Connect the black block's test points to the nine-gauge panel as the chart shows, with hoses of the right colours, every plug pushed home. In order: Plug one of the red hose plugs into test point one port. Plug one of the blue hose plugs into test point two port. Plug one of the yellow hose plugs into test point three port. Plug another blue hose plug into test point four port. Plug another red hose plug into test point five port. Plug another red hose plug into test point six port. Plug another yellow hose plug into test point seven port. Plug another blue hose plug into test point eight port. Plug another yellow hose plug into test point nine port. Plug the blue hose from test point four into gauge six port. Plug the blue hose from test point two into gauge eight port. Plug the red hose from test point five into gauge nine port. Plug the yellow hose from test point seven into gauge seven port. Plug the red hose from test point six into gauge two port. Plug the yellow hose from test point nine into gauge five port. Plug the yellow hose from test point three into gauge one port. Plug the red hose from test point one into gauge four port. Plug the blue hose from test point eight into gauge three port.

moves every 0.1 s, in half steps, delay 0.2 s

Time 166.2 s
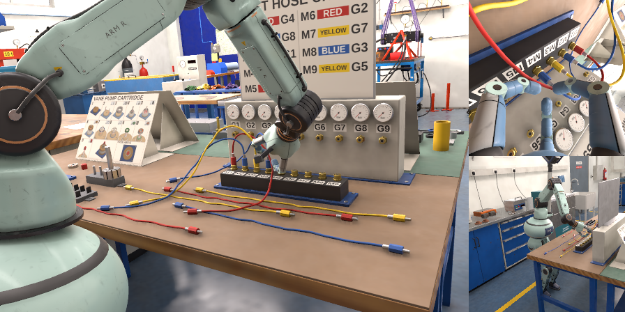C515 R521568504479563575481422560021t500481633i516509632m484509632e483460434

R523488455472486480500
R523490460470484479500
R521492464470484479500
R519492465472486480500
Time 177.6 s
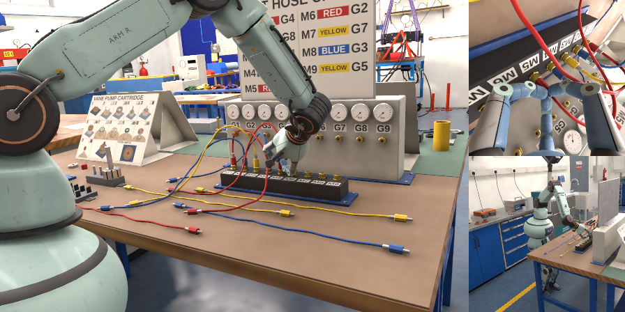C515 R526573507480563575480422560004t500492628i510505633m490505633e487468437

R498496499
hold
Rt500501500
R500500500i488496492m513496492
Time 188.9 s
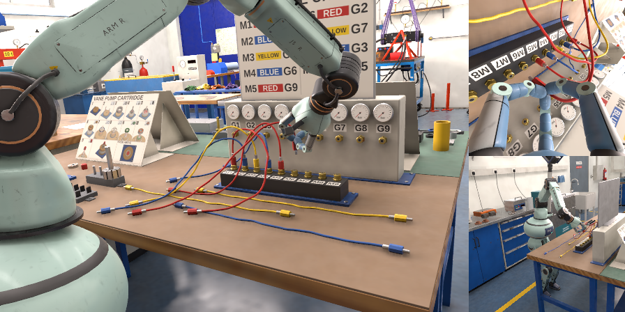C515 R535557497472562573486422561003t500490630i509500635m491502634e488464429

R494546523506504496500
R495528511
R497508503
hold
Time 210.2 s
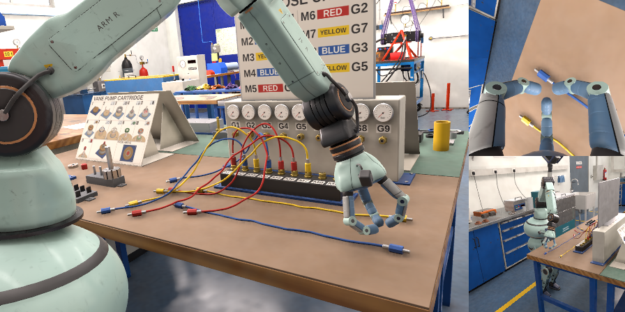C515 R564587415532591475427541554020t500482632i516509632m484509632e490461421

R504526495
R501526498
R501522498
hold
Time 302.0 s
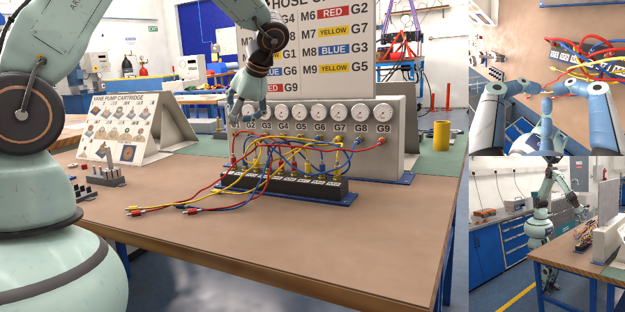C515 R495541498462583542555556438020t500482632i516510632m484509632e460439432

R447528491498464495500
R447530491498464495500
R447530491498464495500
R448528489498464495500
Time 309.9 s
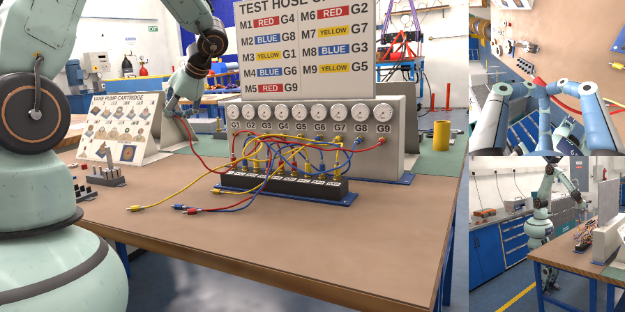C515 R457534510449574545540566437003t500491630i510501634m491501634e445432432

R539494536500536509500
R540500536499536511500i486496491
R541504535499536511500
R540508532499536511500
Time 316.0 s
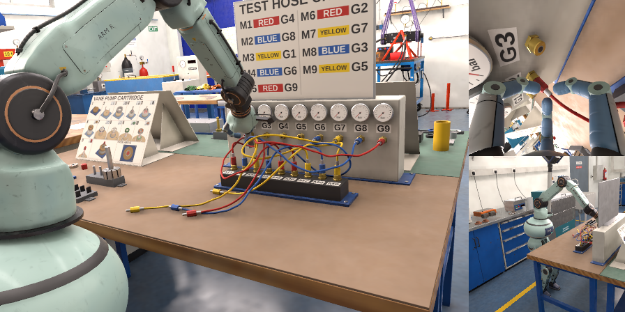C515 R504564554504569572432555452024t500480633i518511632m484510632e462461458

R501490494
R500470480i498499500
R496452465499494497500
R488438455497486492500i498499500
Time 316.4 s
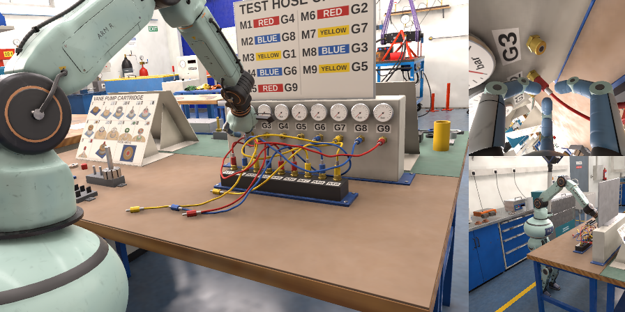C515 R504561552505569572432555452022t500482633i518511633m484509632e462459456

R478438452497478488500i498499500
R469444457496472485500i499499500
R462452463497470483500
R461458466497468483500
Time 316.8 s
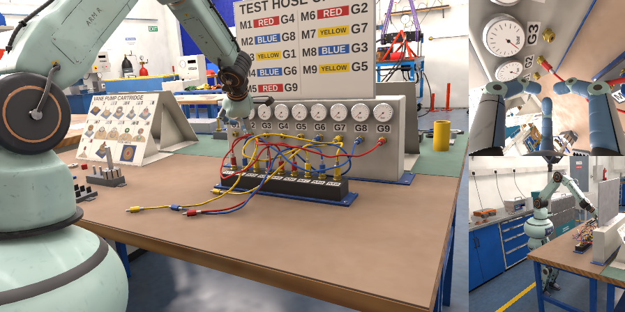C515 R499548543500570571445560442021t500482633i516510633m484509632e457447448

R460464468494468484500
R461466466494468484500
R460472468497470483500
R460478468497470483500
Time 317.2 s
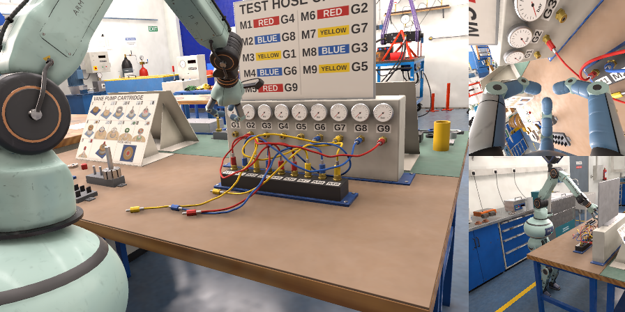C515 R490540535493573568468563430021t500482633i516510633m484509632e452439441

R458486467496468485500
R459492465494468484500
R459500465495470482500
R459508465497470483500
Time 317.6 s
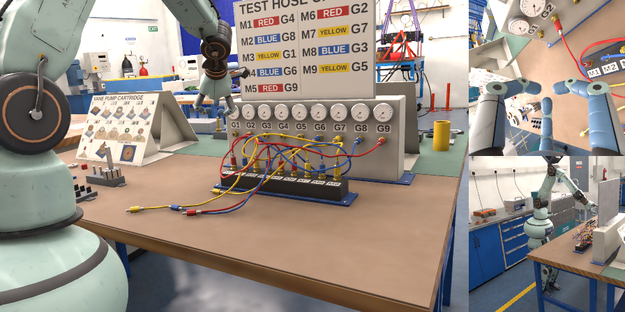C515 R481537528487576564493564423021t500482633i516510633m484509632e447434435

R461516466496470485500
R464524468496470485500
R465530471497468483500
R465534471495468482500
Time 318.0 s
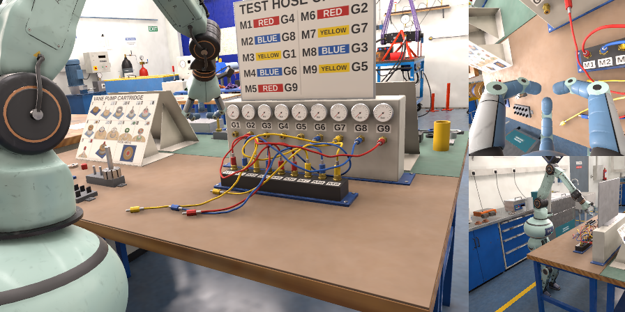C515 R472540520483579559519561423021t500482633i516510633m484509632e443432432

R465538471495470482500
R466542469497470483500
R466546469496470485500
R468550470494470484500
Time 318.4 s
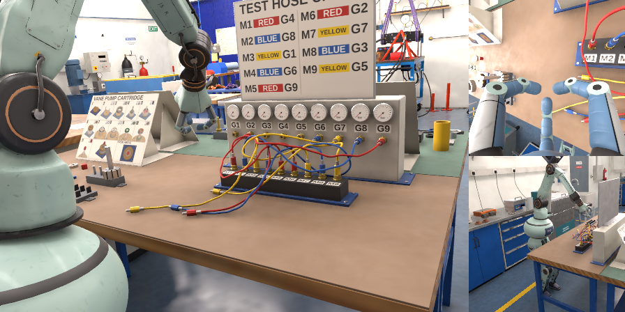C515 R465548513481583553545555429021t500482633i516510633m484509632e442432433

R471558471495470482500
R475568473497472483500
R482568481497478488500
R489562490499488493500
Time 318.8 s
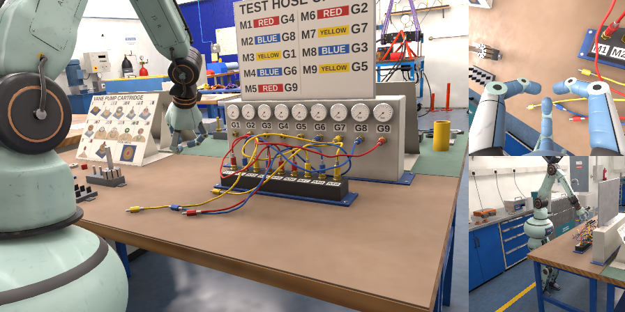C515 R458561507481587546566546440021t500482633i516510633m484509632e444434438

R495544497499496497500
R498520499
hold
hold
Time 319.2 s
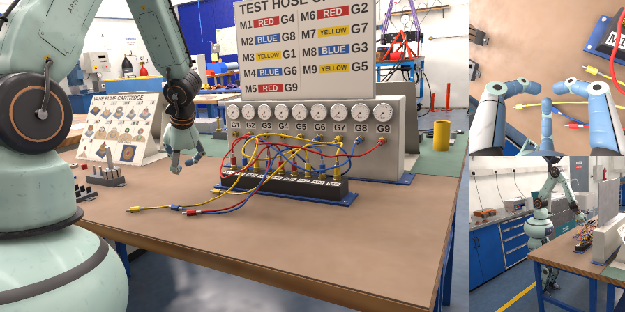C515 R457571506481588544570543444021t500482633i516510633m484509632e447439443

R500500500
R504514500
R509536500
R519556502
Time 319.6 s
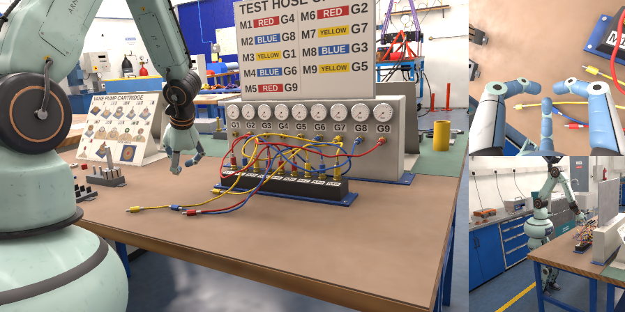C515 R457572506481588544570543444021t500482633i516510633m484509632e447439444

R531566505
R539560507
R543544507
R548524507
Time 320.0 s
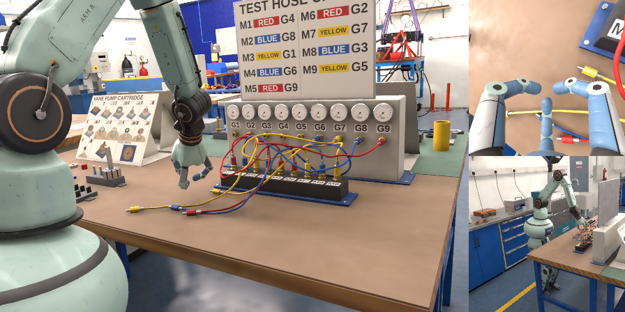C515 R463585507481588544570543444021t500482633i516510633m484509632e455449452

R549512507502500501500
R553506509
R553502509
R547504508
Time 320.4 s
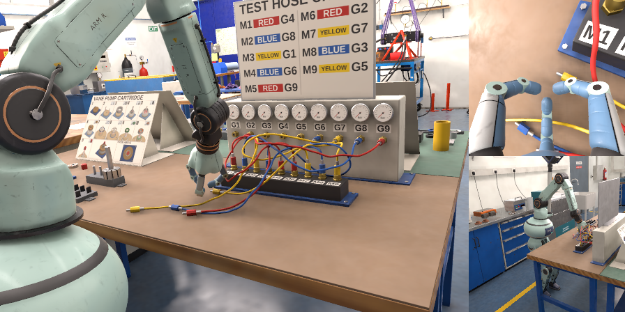C515 R474588508480587544570544444020t500482633i516510633m484509632e462455453

R539514507
R526522505
R511526505
R503524503
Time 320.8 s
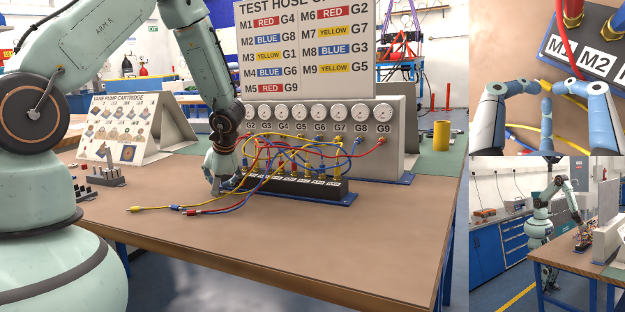C515 R482591510480587544570544444020t500482633i516508632m484509632e466459453

hold
Rm499502502
Rm498503502
Rm498504503
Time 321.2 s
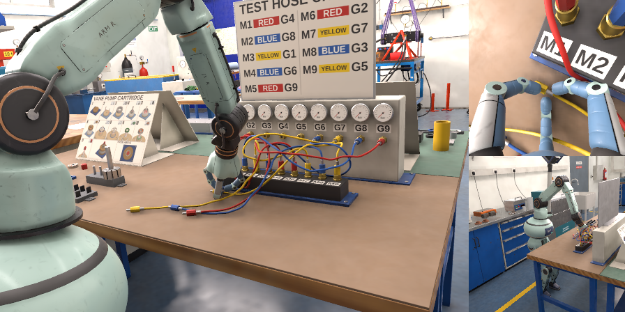C515 R482593510481588544570544444019t500481632i515509632m485507631e467460454

Rt500505500i496498500m502501502
Rm503500502
Rt500505500i496498500
Rt500504500i496498500m504499500
Rt500503501i496498500m500501500
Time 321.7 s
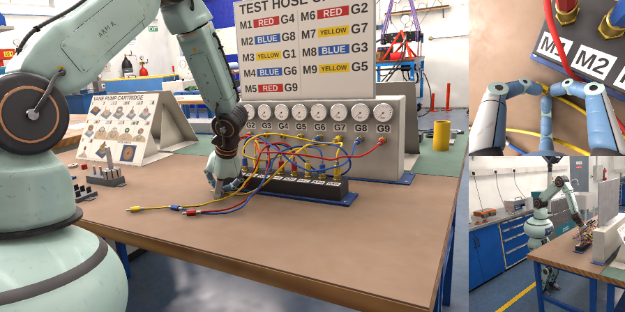C515 R482593510481588544570544444012t500485632i511507632m487506632e467460454

Ri501500500
Rt500504501
Ri501501499
Rt500499501i499500500
Rt500501499i495498498m504498498
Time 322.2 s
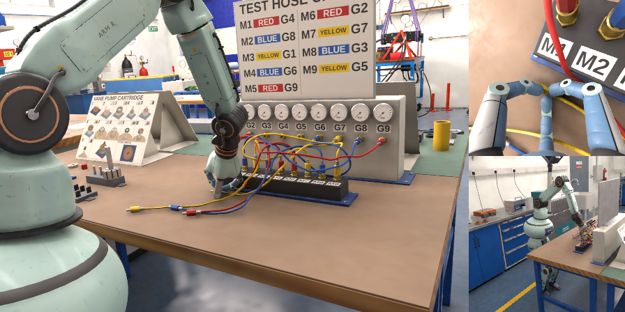C515 R482593510480587545570544444012t500486632i511506632m487507632e467460454

R502510501t500502499i495497497m505498497
R500498500t500503499i494497496m506498497
R499486502t500504499i494497496
R499470502t500503499i493497496m507498497
R498462499t500503499i492497496m508497496
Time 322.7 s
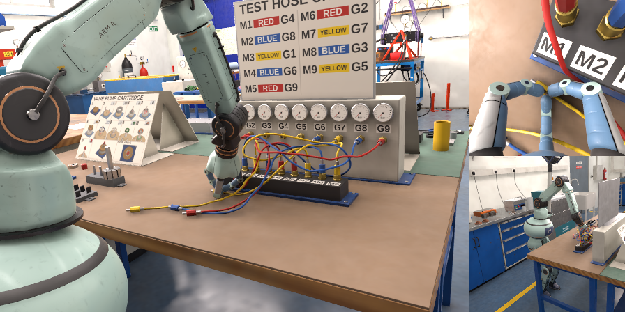C515 R482592510481587544570544444008t500488631i510504632m488505632e466459453

R498460499t500504499i495498497m506497497
R500462500t500504499i494498497m506497497
R500476500t500502503i499500504m502500503
Rt500502502i498500503
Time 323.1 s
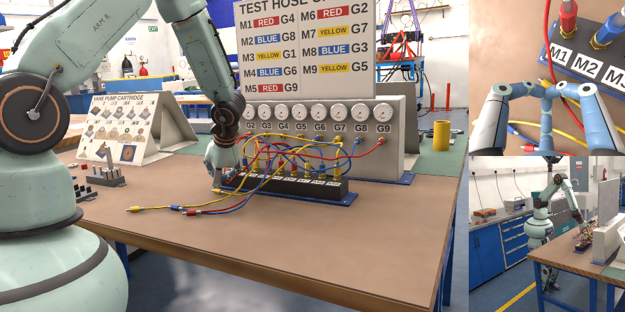C515 R482583510481587545570544444000t500490630i505502630m493504630e463453450

Rt500503501i497499502m503499501
Rt500506500i495498500m505497500
Ri494497499m506497499
Rt500507498m507496498
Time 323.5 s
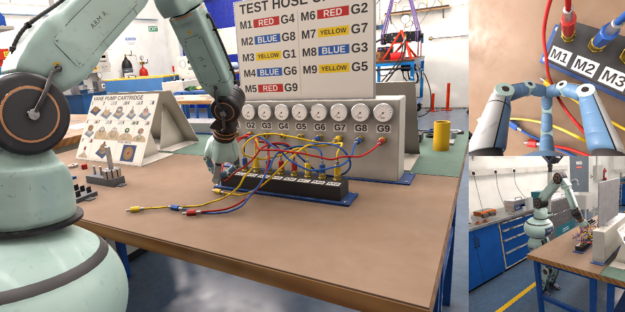C515 R482582510481587544570544444000t500491634i505503634m493504634e463453450

Rt500504497i496498496m504497496
Rt500507495i492495493m508495493
Rt500510493i488493490m512493490
Rt500511492i486492489m514492489
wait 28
R483498499497502501500
R467498496496506505500
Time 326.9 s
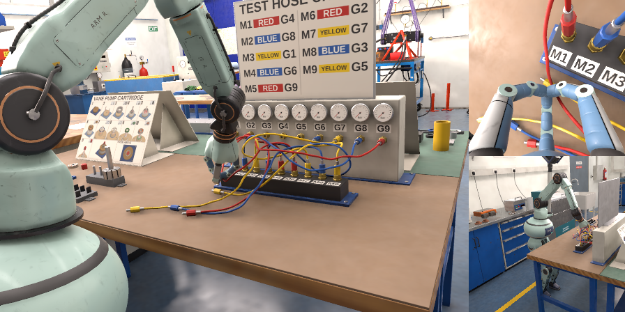C515 R482582510481587544570544444000t500493635i505503635m494504635e463453450

R457504493490512507500
R458510491487516509500
R462516491486516511500
R468520494485516513500
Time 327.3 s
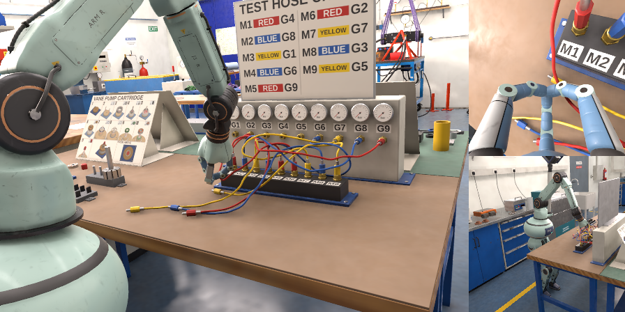C515 R475583509480589541565543437000t500493635i505503635m494504635e459451451

R472522494486514511500
R476520495490512507500
R486512496
hold
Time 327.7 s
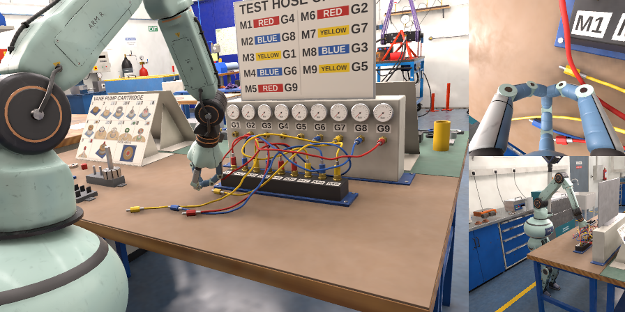C515 R468587507477591535554541426000t500493635i505503635m494504635e458453454

R500500500499500502500
hold
hold
hold
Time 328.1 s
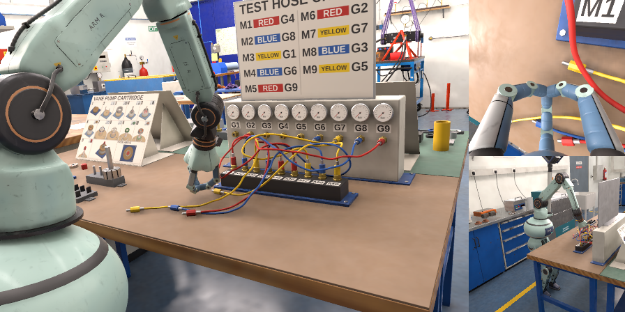C515 R467588507477591534551541425000t500493635i505503635m494504635e458453454

R519502502i488492490
R537504506t500504494i494496493m507496492
R547504508t500494498i504502497m497502496
R549504509t500489499i511506498m491505497
